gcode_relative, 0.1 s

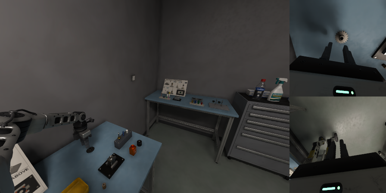R 327 -298 212, 0 0 -100, 0 -100 0, 14. L 359 631 58, 0 0 -100, 0 -100 0, 35. Base. Camera 121 46 565, 82 47 -33, 49 -87 0

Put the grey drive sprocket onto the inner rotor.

T2 G91 G1 X5.8 Y-3.6 Z0.3 A-0.4 B-0.2 C-0.6 S34.8
